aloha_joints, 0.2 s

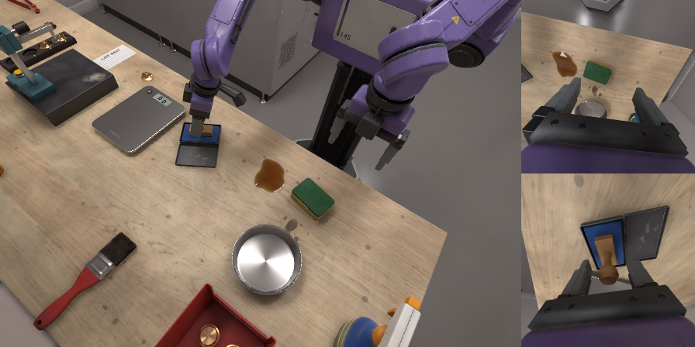R joints 136 -3 5 83 -4 -57 88, 605 -237 59, 14 -20 -97, 83 56 0, 62. L joints 153 -1 13 80 20 -87 39, 550 161 212, 0 0 -100, 0 100 0, 94. Torso joints 730. Camera 959 185 647, -47 -27 -84, -59 81 7
[2.663, -0.017, 0.224, 1.394, 0.351, -1.519, 0.677, 1.00, 2.381, -0.050, 0.094, 1.441, -0.064, -0.991, 1.543, 0.66, 0.730]

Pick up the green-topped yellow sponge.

[2.663, -0.017, 0.224, 1.393, 0.351, -1.519, 0.677, 1.00, 2.381, -0.050, 0.093, 1.440, -0.064, -0.991, 1.543, 0.66, 0.730]
